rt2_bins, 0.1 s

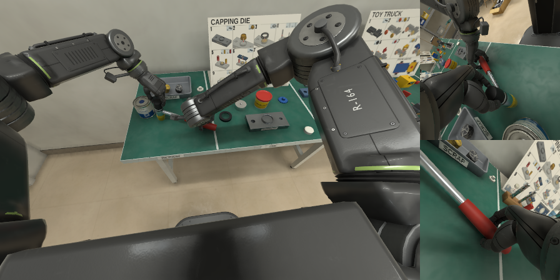R 506 -28 15, 0 0 -100, 93 -36 0, 25, tips 13 22 104, 20 59 105, 5 60 105, -8 33 55, -18 33 49. L 572 137 102, 12 13 -98, 40 90 17, 17, tips 13 -18 104, 13 -58 105, 5 -38 52, -9 -36 47, -18 -35 43. Base. Camera 124 -8 485, 54 -7 -84, -13 -99 0

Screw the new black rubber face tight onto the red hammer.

0 128 128 128 128 128 128 183 128 129 129 128 126 128 128 127 128 128 128 128 128 128 128 128 128 128 128 128 128 249 128 128 128 128 128 128 128 128 128 128 128 128 128 128 128 128 128 128
